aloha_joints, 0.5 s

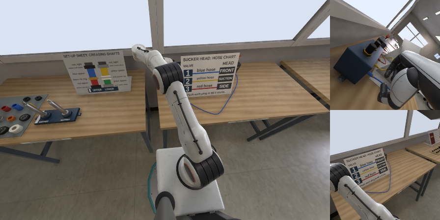R joints -20 51 58 -90 117 70, 731 40 937, -9 -32 -94, 11 -94 31, 8, tips 24 45 155, 25 88 157, 9 62 105, -14 57 94, -30 55 85. Torso joints 463. Base. Camera 13 151 1518, 56 -5 -83, -10 -100 0
[-0.358, 0.898, 1.006, -1.572, 2.048, 1.221, 0.06, 0.024, 0.045, 0.155, 0.025, 0.088, 0.157, 0.009, 0.062, 0.105, -0.014, 0.057, 0.094, -0.030, 0.055, 0.085, 0.463, 0.000, 0.000, 0.000]

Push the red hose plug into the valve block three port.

[-0.396, 0.805, 1.075, -1.497, 2.033, 1.306, 0.19, 0.024, 0.033, 0.155, 0.023, 0.100, 0.157, 0.009, 0.062, 0.105, -0.014, 0.057, 0.094, -0.030, 0.055, 0.084, 0.463, 0.000, 0.000, 0.000]
